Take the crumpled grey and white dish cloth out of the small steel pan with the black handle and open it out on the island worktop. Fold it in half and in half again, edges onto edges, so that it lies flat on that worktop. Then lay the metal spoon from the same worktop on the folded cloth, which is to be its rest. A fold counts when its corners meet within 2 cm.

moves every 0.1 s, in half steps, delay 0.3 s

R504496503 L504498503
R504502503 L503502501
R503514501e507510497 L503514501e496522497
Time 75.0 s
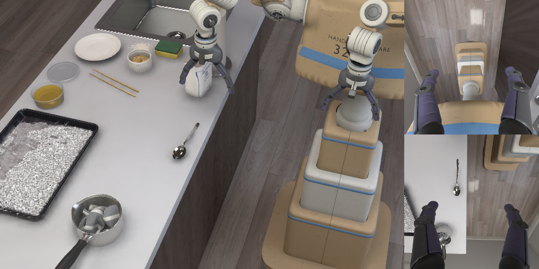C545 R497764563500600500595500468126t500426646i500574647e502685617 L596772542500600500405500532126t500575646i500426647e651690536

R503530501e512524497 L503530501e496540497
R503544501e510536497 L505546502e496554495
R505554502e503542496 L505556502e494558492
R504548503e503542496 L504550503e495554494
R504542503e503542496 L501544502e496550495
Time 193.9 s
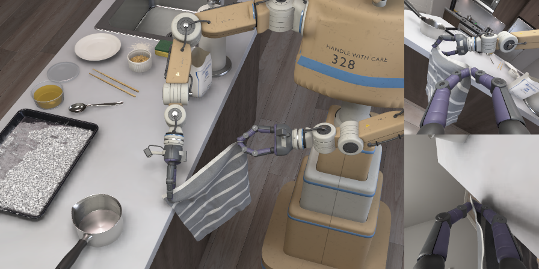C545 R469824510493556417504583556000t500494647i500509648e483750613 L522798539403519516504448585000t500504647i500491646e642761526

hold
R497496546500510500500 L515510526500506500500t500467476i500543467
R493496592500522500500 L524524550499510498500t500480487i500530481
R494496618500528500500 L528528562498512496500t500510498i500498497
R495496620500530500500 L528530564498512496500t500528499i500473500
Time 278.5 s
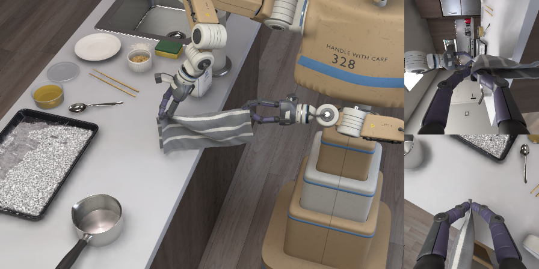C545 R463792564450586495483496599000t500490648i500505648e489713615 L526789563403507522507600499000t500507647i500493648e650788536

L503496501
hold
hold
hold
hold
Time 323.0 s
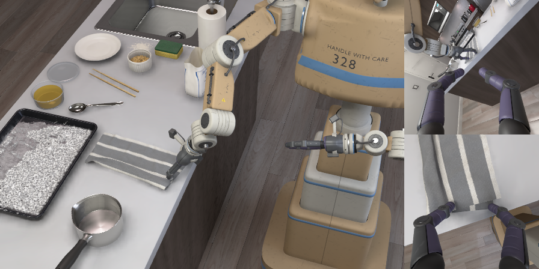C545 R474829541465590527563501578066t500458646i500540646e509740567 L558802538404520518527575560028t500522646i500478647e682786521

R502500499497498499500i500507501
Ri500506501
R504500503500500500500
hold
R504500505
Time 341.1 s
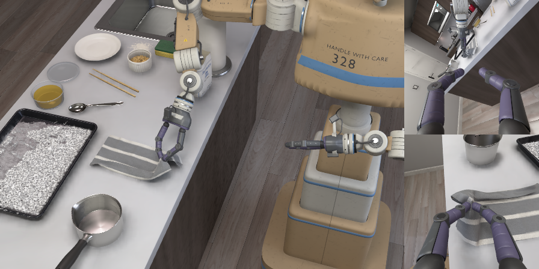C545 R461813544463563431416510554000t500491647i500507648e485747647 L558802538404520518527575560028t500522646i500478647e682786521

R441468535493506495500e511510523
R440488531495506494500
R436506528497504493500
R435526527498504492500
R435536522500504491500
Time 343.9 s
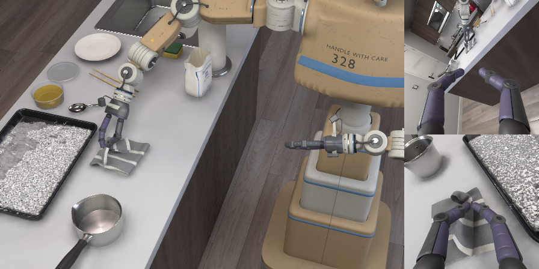C545 R415823561465566434427524563000t500491647i500507648e483748636 L558802538404520518527575560028t500522646i500478647e682786521

R502498504
hold
hold
hold
hold
hold
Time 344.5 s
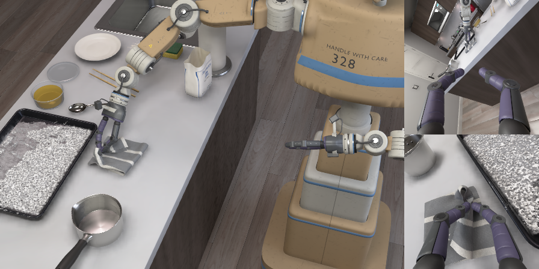C545 R412826561464567434427524564000t500491647i500507648e482749631 L558802538404520518527575560028t500522646i500478647e682786521

R504492503
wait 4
Rt500516492i500478488
Rt500502496i500495494
Rt500487498i500514498
Rt500481499i500521499
R503494501t500481501i500523501
Rt500491501i500513501
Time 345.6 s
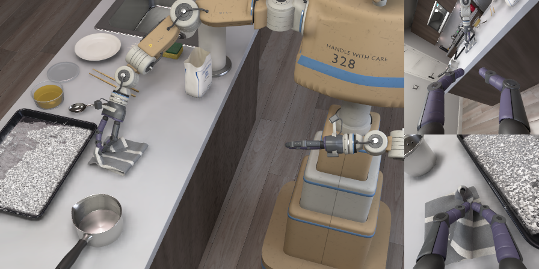C545 R412825561464567434427524564001t500490646i500507646e482749631 L558802538404520518527575560028t500522646i500478647e682786521

Rt500498500i500505500
hold
R504494503
R502494504
R500492504
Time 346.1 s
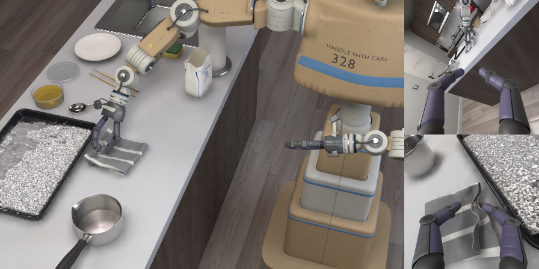C545 R412825561464567434427524564041t500471646i500528646e482749631 L558802538404520518527575560028t500522646i500478647e682786521

R499490503
R497488504501500502500
R495484503502500504500
R491478504502500508500
R487472504503500510500
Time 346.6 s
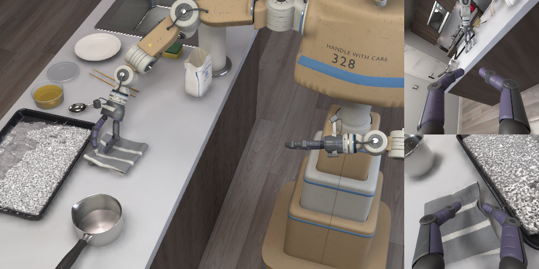C545 R411824562464567434427524564041t500471646i500528646e482749631 L558802538404520518527575560028t500522646i500478647e682786521

R489464505503500507500
R493448503503500505500
R499438503501504502500
R505438502500508500500
R513450498502514499500
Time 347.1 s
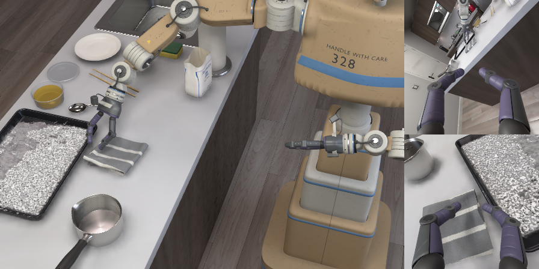C545 R408819563461566436426519565041t500471646i500528646e482747633 L558802538404520518527575560028t500522646i500478647e682786521

R522470494506524499500
R529484491508532498500
R533492491508536498500
R533494491506538499500
R533494491506538499500
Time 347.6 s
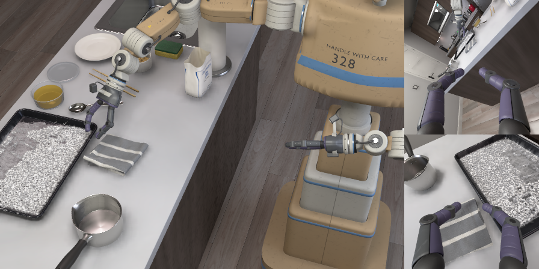C545 R409808562454567442433517572041t500471646i500528646e483745638 L558802538404520518527575560028t500522646i500478647e682786521

R533496491507538497500
R531496490507538497500
R531496490508538498500
R531496490508538498500
R531494490508538498500
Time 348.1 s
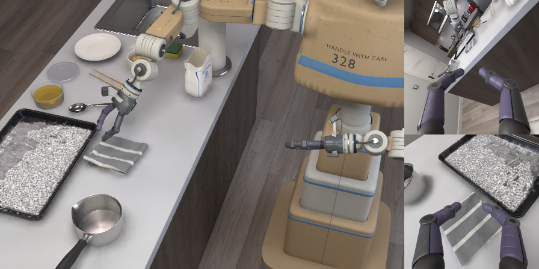C545 R417808560439571466463513592041t500471646i500529646e482742632 L558802538404520518527575560028t500522646i500478647e682786521

R531494490508540498500
R530496492508538498500e513486398
R530496492508538498500e521490397
R529494491508540498500e533492393
R531496490507538497500
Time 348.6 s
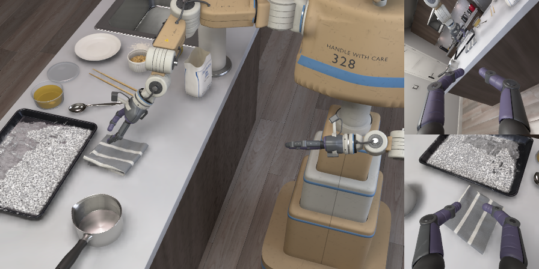C545 R424807558433573492496507600041t500471646i500529646e483738611 L558802538404520518527575560028t500522646i500478647e682786521

R527496492505534497500
R522498496504526500500
R515496499504516500500
hold
hold
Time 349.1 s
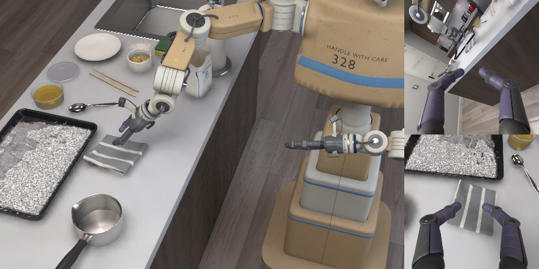C545 R430807556435574517527501596041t500471646i500529646e490738590 L558802538404520518527575560028t500522646i500478647e682786521

hold
hold
hold
R504498503
hold
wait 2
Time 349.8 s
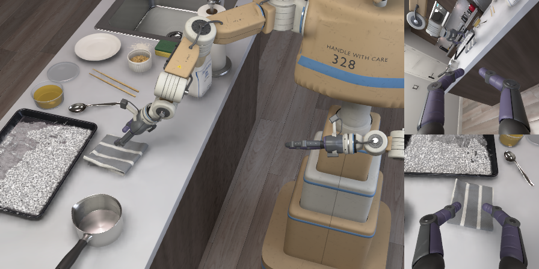C545 R431807555436574521532500595041t500471646i500529646e492738587 L558802538404520518527575560028t500522646i500478647e682786521

R512512507497504499500
R520530510497508499500e507512492
R527548514496512497500e508520485
R529556515496512497500
R530556517496512497500
R526548512496510497500
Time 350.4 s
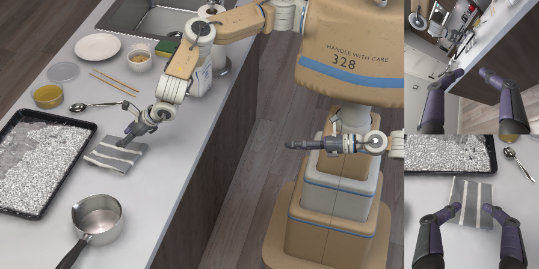C545 R433812557438575523535501594041t500471646i500529646e492740586 L558802538404520518527575560028t500522646i500478647e682786521

R517536507497506499500
R511524504
R510512502
R513504498
R516500497
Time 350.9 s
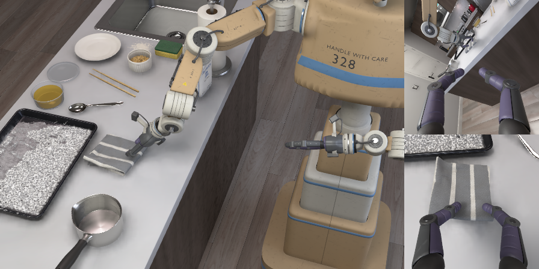C545 R438824559441576526543502590041t500471646i500529646e493746585 L558802538404520518527575560028t500522646i500478647e682786521

R518498496
R518496496
R518494496
R513488496e510490484
R511480499
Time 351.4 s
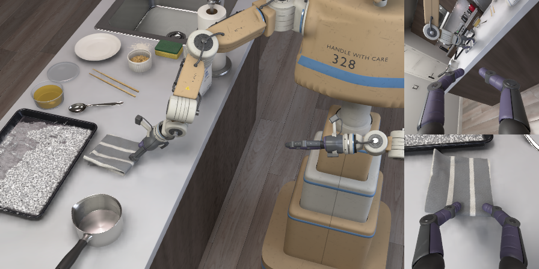C545 R441827558441576526543502590041t500471646i500529646e494747584 L558802538404520518527575560028t500522646i500478647e682786521

R502468508502496499500
R491460518503490501500
R478450528503484501500e478458537
R470444539504480503500
R471442550504476503500
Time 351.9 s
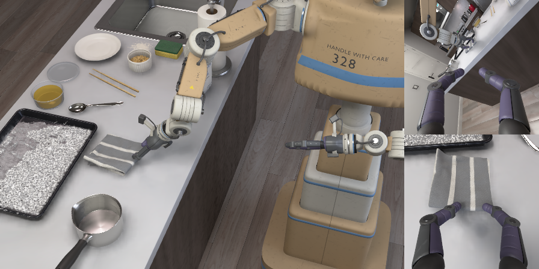C545 R443823558441576525541502591041t500471646i500529646e493743586 L558802538404520518527575560028t500522646i500478647e682786521

R473444555504474503500
R479450552501476502500
R484462541501480502500
R493478523501488502500
R500490509
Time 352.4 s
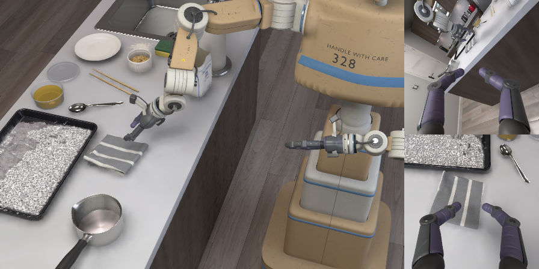C545 R435811567436575516524500597041t500471646i500529646e486734602 L558802538404520518527575560028t500522646i500478647e682786521

hold
hold
R506510490498508501500
R509528478497514499500
R514544464496522497500
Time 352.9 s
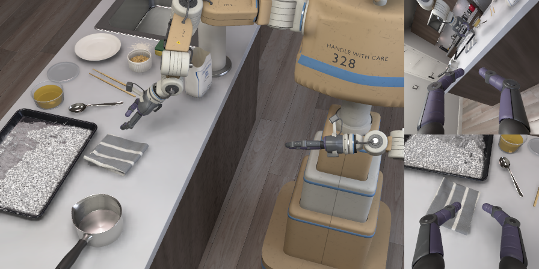C545 R433806572434574510515500599041t500471646i500529646e483733613 L558802538404520518527575560028t500522646i500478647e682786521

R516552459496526497500
R517554456496526497500
R517550461496524497500
R515540475497516499500
R511528490
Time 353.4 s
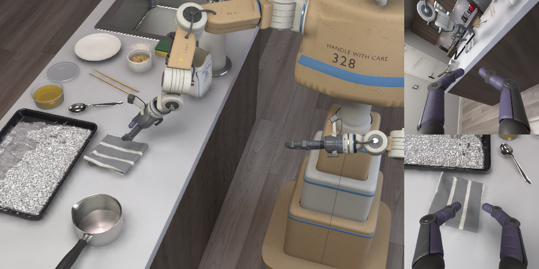C545 R435817565437576519531501595041t500471646i500529646e488738594 L558802538404520518527575560028t500522646i500478647e682786521

R507520501
R507514501
R509508500
R513502498
R516498497
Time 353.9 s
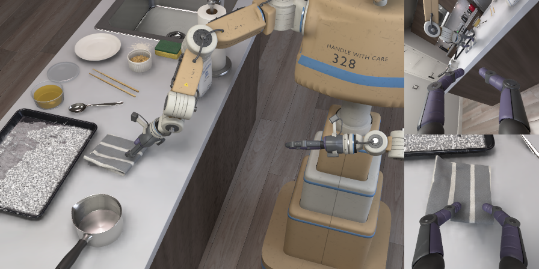C545 R437826560440576524540502592041t500471646i500529646e493745586 L558802538404520518527575560028t500522646i500478647e682786521

R518496496
R518496496
R518496496
R515496495
R512496497
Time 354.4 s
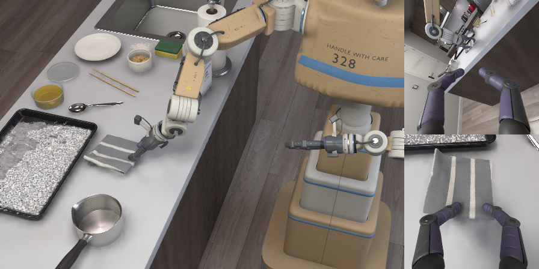C545 R440828559440576524539502592041t500471646i500529646e493745585 L558802538404520518527575560028t500522646i500478647e682786521

hold
hold
R504496503
hold
hold
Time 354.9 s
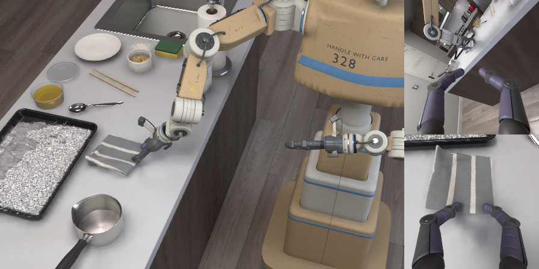C545 R442828557440576524540502592041t500471646i500529646e494745584 L558802538404520518527575560028t500522646i500478647e682786521

R507496501
R511496499
R514498498
R513498498
R509496500
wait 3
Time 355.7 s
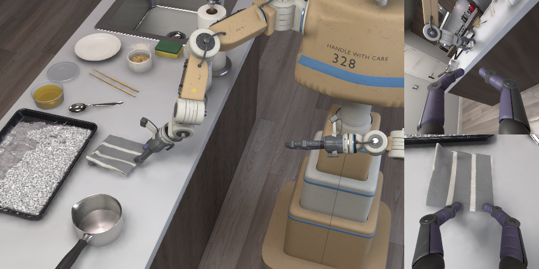C545 R444828557440576524539502592041t500471646i500529646e494745583 L558802538404520518527575560028t500522646i500478647e682786521

hold
R504492503
R504488503
R500476504
R497464508
R486448518
R476438529
